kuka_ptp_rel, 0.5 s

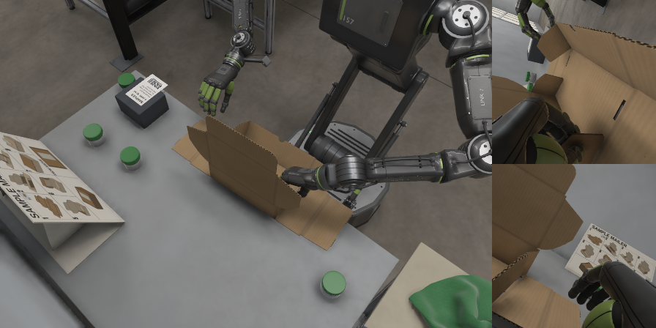R joints -13 60 -22 127 -24 -30 84, 437 -247 846, 57 21 -80, 81 6 59, 42, tips 15 20 124, 21 77 126, 4 77 125, -13 75 122, -27 77 109. L joints 60 43 -76 94 83 -40 -64, 530 98 826, 49 -6 -87, 9 100 -1, 0, tips 17 -46 120, 22 -58 125, 3 -56 124, -12 -53 121, -27 -55 109. Torso joints 393. Base. Camera 959 356 1801, -38 -36 -85, -66 75 -2

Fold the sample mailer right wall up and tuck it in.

R: PTP_REL {A1 31.07, A2 -6.52, A3 -18.20, A4 -18.45, A5 18.06, A6 2.45, A7 -12.36}
R: GRIP(25.0)
R: SET_thumb({thumb_x -0.8, thumb_y -1.7, thumb_z 2.4})
R: SET_index({index_x 0.0, index_y -6.8, index_z 0.5})
R: SET_middle({middle_x 0.0, middle_y -9.9, middle_z 1.4})
R: SET_ring({ring_x 0.0, ring_y -8.0, ring_z 0.0})
R: SET_little({little_x 0.0, little_y -7.8, little_z 0.0})
L: PTP_REL {A1 0.16, A2 0.06, A3 0.05, A4 0.16, A5 0.00, A6 -0.17, A7 0.18}
SET_torso({t1 -1.7})
